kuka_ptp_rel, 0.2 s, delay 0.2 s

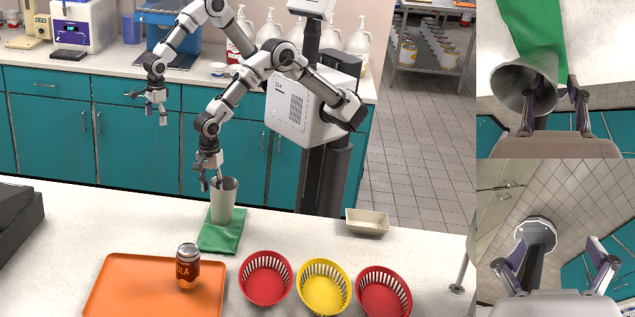R joints 146 5 102 -7 -44 2, 549 -281 1050, 0 0 -100, 0 -100 0, 96. L joints 133 -12 86 5 -51 36, 601 177 1004, -6 9 -99, 50 -86 -11, 40. Torso joints 669. Camera 1460 1384 1904, -55 -69 -47, -80 60 6

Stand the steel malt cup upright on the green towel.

R: PTP_REL {A1 -0.04, A2 -0.01, A3 -0.06, A4 0.02, A5 -0.03, A6 -0.01}
L: PTP_REL {A1 -0.08, A2 -0.05, A3 -0.15, A4 0.01, A5 -0.20, A6 0.05}
L: GRIP(0.0)
